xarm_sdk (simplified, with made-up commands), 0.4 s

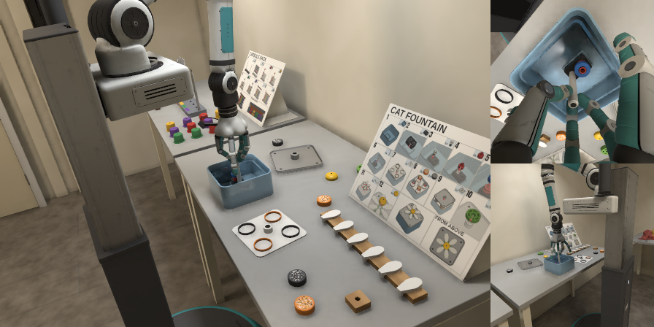R 321 86 126, 0 0 -100, 98 -18 0, 8, tips 0 -12 145, 88 -29 145, 8 10 146, -7 9 146, -88 -29 145. Base. Camera -122 -983 686, 36 82 -45, 87 -46 -14
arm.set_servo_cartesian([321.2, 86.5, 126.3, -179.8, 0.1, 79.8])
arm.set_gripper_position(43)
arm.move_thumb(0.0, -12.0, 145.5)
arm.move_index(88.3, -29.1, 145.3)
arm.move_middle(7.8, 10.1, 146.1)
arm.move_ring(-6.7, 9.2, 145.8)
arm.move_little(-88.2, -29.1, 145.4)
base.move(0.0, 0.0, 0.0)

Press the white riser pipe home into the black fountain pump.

arm.set_servo_cartesian([320.8, 85.8, 119.4, -179.8, 0.0, 79.8])
arm.set_gripper_position(0)
arm.move_thumb(1.0, 6.3, 133.2)
arm.move_index(89.3, -29.1, 145.3)
arm.move_middle(-3.3, -7.0, 132.7)
arm.move_ring(2.6, 0.0, 138.4)
arm.move_little(-89.2, -29.1, 145.4)
base.move(0.0, 0.1, 0.0)
